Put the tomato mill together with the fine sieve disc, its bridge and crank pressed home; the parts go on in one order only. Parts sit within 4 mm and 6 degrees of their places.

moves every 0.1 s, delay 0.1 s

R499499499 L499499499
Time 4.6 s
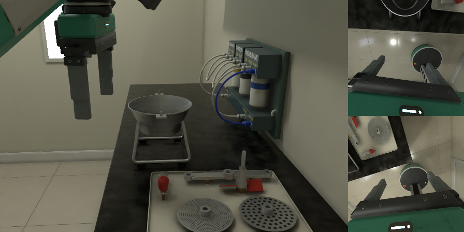C520 R472534363500600500493500400110e439518285 L437535470500600500493500400110e356499513

B502503503
B507510512
B514521523
B520532534
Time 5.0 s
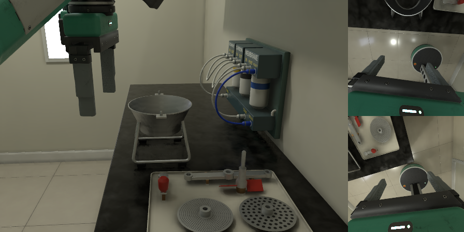C520 R474533370500600500497500400110e445518293 L435535476500600500497500400110e354499518

B525541544
B530549553
B532554559
B533557561
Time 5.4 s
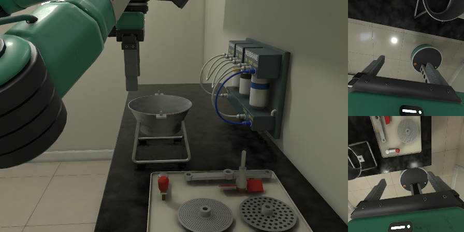C520 R484534411500600500511500401110e465518329 L431536510500600500511500401110e344499539

B534559563
B533555559
B531552556
B528546550
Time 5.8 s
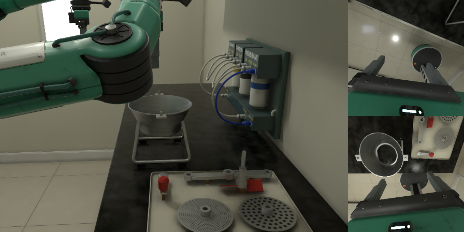C520 R486534460500600500528500404110e482518375 L417536548500600500528500404110e327499561

B523537541
B517527530
B509515517
hold
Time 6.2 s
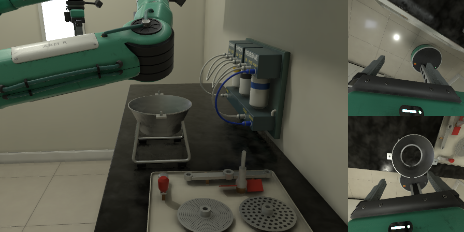C520 R484534486500600499536499407110e488518400 L407536568500600499536499407110e316498572

hold
hold
hold
hold
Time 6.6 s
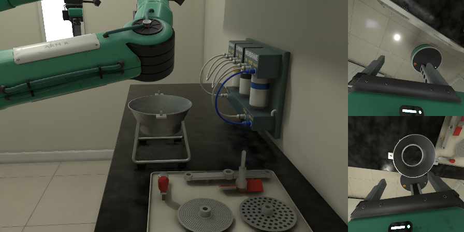C520 R484534485500600500537500407110e488518401 L407535566500600500537500407110e316498572

hold
hold
hold
hold
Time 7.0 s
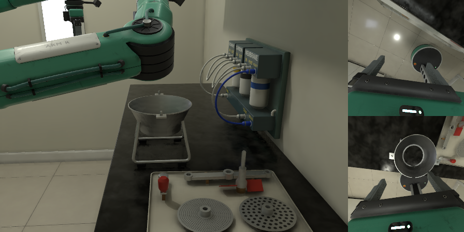C520 R484534485500600500537500407110e488518401 L407535567500600500536500407110e316498572

hold
R502503492500500500460e503497491
R505508483500500500460e506493479
R510513470500501500460e509488464
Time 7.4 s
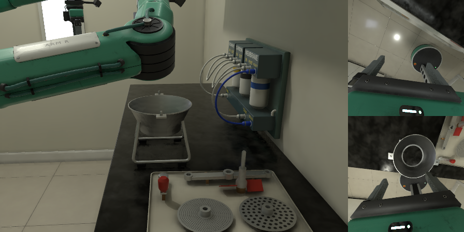C520 R485535483500600500537500407078e489516397 L407536567500600500536500407110e316498572

R513518462500501500466e509483453
R515521455500503500500e506477444
R517525450500505500500e504483441
R519526447500506500500e504499443
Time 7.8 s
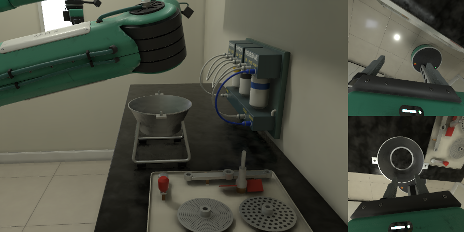C520 R492545465501600500532499405044e492509374 L407536567500600500536500407110e316499572

R519525448500506501500e503512448
R519528448500506501500e501518450
R518528449500506500500e499519451
R517527450500506500500e496518453
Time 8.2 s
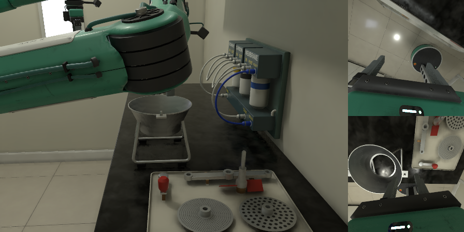C520 R499556444500600500524500403044e492515352 L407535567500600500537500407110e316499572

R517528450500506500500e493518454
R518529449500506500500e490519453
R518528449500506500500e488517455
R518530449500506500500e486516458
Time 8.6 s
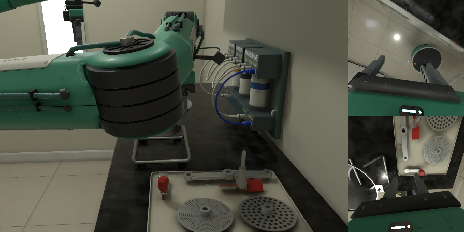C520 R507568424500600500516500401044e488522332 L407535567500600500536500407110e316499572

R518531449500506500500
R518532450500506500500
R516532453500505500500
R513531459
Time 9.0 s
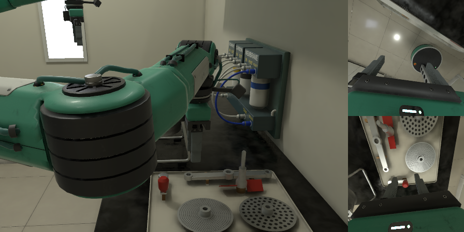C520 R514582403500600501508501400044e481529316 L407535567500600500536500407110e316499572

R510528466
R507521479
R504515488
R501508495
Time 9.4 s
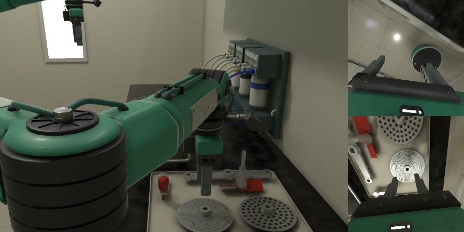C520 R517592393500600501507501400044e476533309 L407535567500600500536500407110e316499572

R500502498
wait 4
R499498499
hold
hold
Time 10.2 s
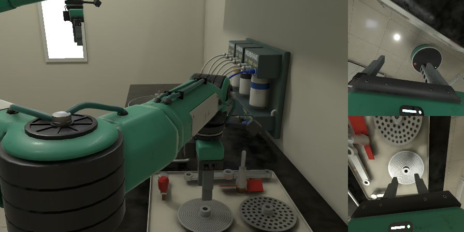C520 R518592393500600500507500400044e476533309 L407535567500600500536500407110e316499572

hold
R500505500
R501513499
R501520499
R500523499
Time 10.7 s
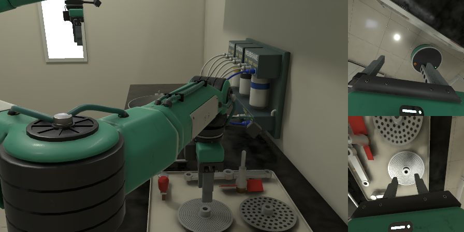C520 R518596393500600500507500400044e476535309 L407535567500600500536500407110e316499572

R500520499
R499516499
R499511500
R499509500
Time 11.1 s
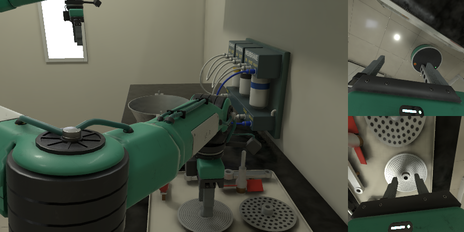C520 R518604393500600500507500400044e477538310 L407535567500600500536500407110e316499572

hold
R499501499
hold
R499499499500500500460
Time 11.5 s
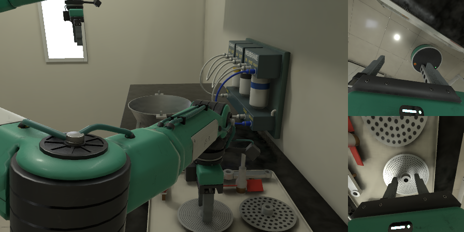C520 R518606393500600500507500400044e477538310 L407535567500600500536500407110e316499572

R500499499500500500460
R500499500500500500468
hold
hold
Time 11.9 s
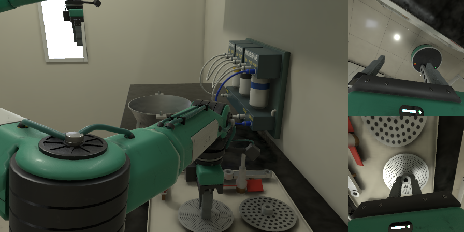C520 R518606393500600500507500400023e477538310 L407535567500600500536500407110e316499572

R499499499
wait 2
R499491499
R499482500
R498470503
R495461506
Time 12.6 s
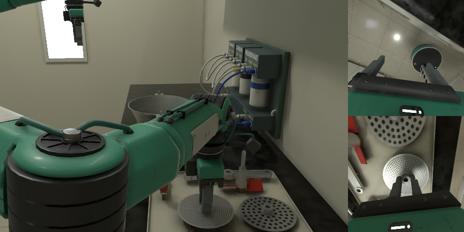C520 R518599393500600500507500400023e477536310 L407535567500600500536500407110e316499572

R491451513e506482508
R487447519e509480514
R483448528e512480519
R479454535e515483526
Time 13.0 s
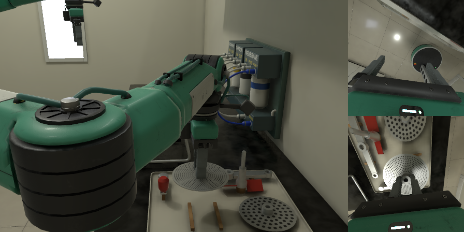C520 R513579401500600500507500400023e480529314 L407535567500600500536500407110e316498572

R479461542e518483535
R480466547
R479470552
R478476554
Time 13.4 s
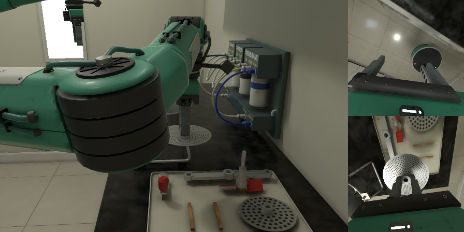C520 R505564420500600500507500400023e487522330 L407535567500600500536500407110e316499572

R479481555e515486553
R482485555e512487554
R484489556e510490556
R485493557e507493558
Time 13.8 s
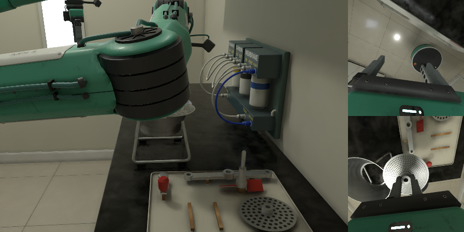C520 R498558444500600500507500400023e493517352 L407535567500600500536500407110e316499572

R487498557e503495557
R487501557
R488504550
R489506541
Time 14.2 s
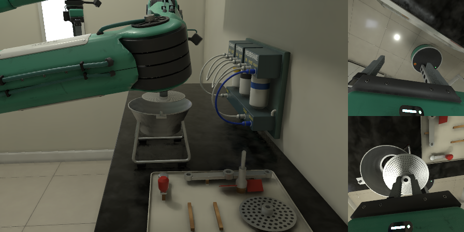C520 R493558468499600499507499400023e493516375 L407535567500600500536500407110e316499572

R492507528
R494506518
R497503507
hold
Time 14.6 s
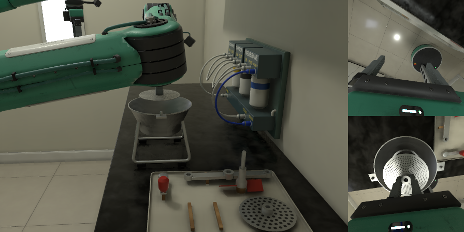C520 R490561477500600500507500400023e492517384 L407535567500600500536500407110e316499572

hold
hold
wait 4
R500508498
R500519497
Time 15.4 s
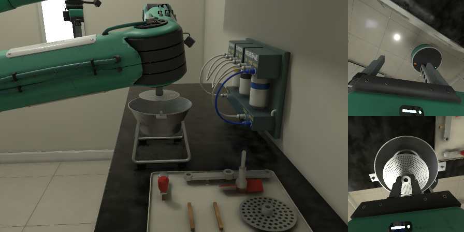C520 R490561477500600500507500400023e493518384 L407535567500600500536500407110e316499572

R501529497e502513499
R501533498
R500534499
R499532499
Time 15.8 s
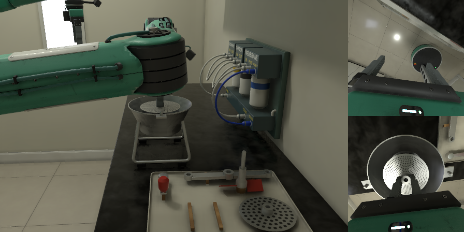C520 R491574476500600500507500400023e493524383 L407535567500600500536500407110e316499572

R499524499
R499517498
R499511498
R499510498
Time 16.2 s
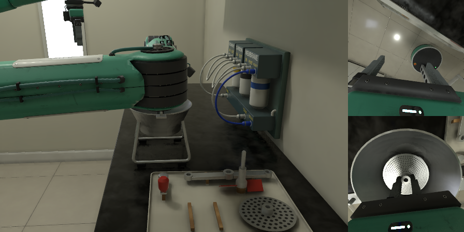C520 R491584476500600500507500400023e494529383 L407535567500600500536500407110e316499572

R499509498
R500508498
R500504499
R500501499
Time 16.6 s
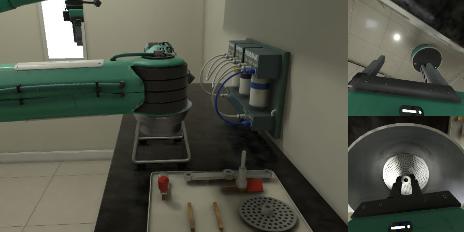C520 R491588476500600500507500400023e494531383 L407535567500600500536500407110e316499572

hold
hold
R500499499
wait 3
R499499499500500500521
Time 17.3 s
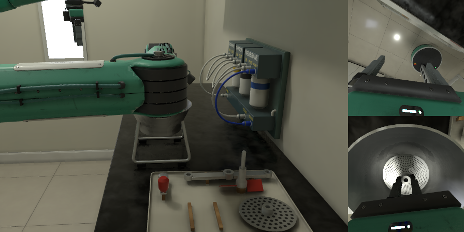C520 R491588476500600500507500400023e494531383 L407535567500600500536500407110e316499572

hold
hold
hold
hold
R499495498
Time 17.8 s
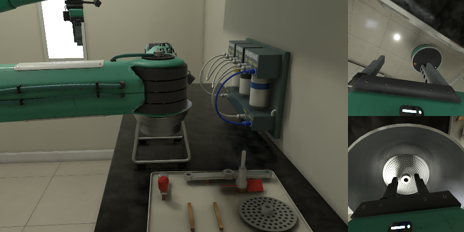C520 R491588476500600500507500400044e494531383 L407535567500600500536500407110e316499572

R499489499
R500479498
R502471496500501500500
R506464491500506500500
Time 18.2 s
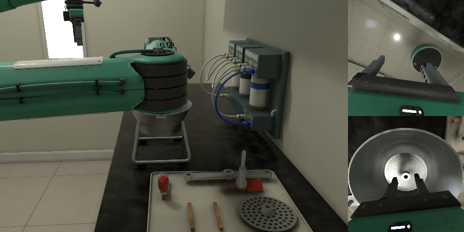C520 R491580476500600500507500400044e494528383 L407535567500600500536500407110e316499572

R512459484500513500500
R517462477500520500500e501480481
R520470472500525500491e501483477
R523479470500528500500e500487475
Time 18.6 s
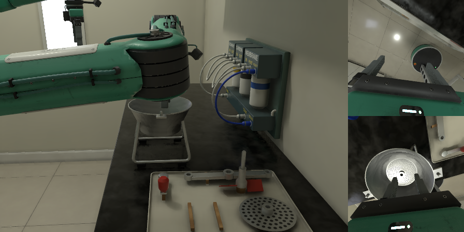C520 R498566468500600500480500402044e494520375 L407535567500600500536500407110e316498572

R525486469500529500500
R527491467500530500500
R527495466500529500500
R529500465500529500500
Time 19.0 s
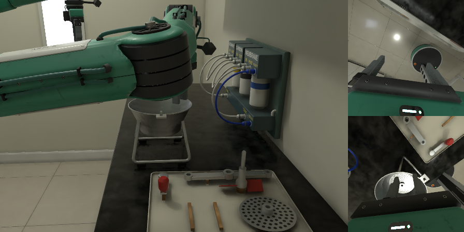C520 R509562455500600500442500419035e494518363 L407535567500600500537500407110e316499572

R530502466500529500500
R530505466499529500500
R528507467499529500500e498501479
R528508468500529499500
